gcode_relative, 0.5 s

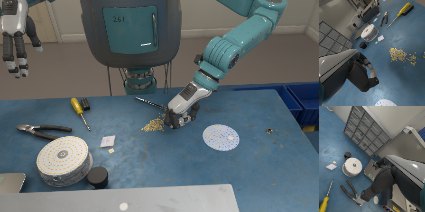R 523 -220 251, 0 0 -100, 100 0 0, 96, tips 15 -12 123, 21 106 124, 4 106 125. L 583 151 58, 0 2 -100, -49 87 2, 2, tips 18 -33 107, 18 -57 108, 7 -44 65. Camera 1072 87 540, -77 1 -64, 3 100 -3

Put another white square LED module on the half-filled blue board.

T1 G91 G1 X0.0 Y-0.1 Z0.0
T2 G91 G1 X-17.7 Y103.3 Z-6.8 A-1.2 B0.7 C16.7 S0.0
